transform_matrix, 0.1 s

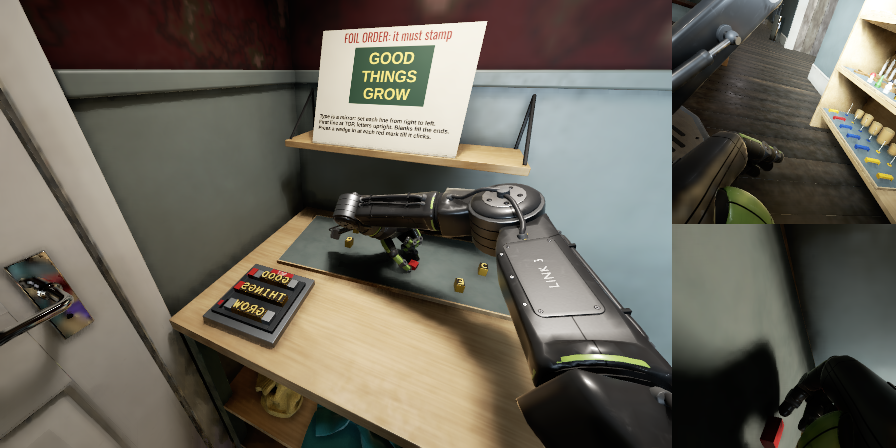R 485 -441 879, -62 -32 -72, 46 -89 0, 22, tips 15 21 124, 15 72 125, 7 44 74, -10 40 66, -22 39 60. L -62 380 401, -65 52 -56, 66 75 -7, 96, tips 15 12 123, 21 -106 124, 4 -106 125, -13 -107 122, -28 -104 102. Base. Head -26 31. Camera 102 -40 1298, 77 -38 -51, -44 -90 0
right matrix: 0.635 0.465 -0.617 0.485 0.335 -0.885 -0.323 -0.441 -0.696 -0.001 -0.718 0.879; gripper: 0.022; thumb: 0.015 0.021 0.124; index: 0.015 0.072 0.125; middle: 0.007 0.044 0.074; ring: -0.010 0.040 0.066; little: -0.022 0.039 0.060
left matrix: -0.389 0.657 -0.646 -0.062 0.412 0.751 0.515 0.380 0.824 -0.066 -0.563 0.401; gripper: 0.096; thumb: 0.015 0.012 0.123; index: 0.021 -0.106 0.124; middle: 0.004 -0.106 0.125; ring: -0.013 -0.107 0.122; little: -0.028 -0.104 0.102
base: 0.000 0.000 0.000
head: -0.452 0.535

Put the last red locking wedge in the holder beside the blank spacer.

right matrix: 0.635 0.465 -0.617 0.485 0.335 -0.885 -0.323 -0.441 -0.696 -0.001 -0.718 0.878; gripper: 0.012; thumb: 0.015 0.032 0.124; index: 0.015 0.061 0.125; ring: -0.010 0.041 0.065
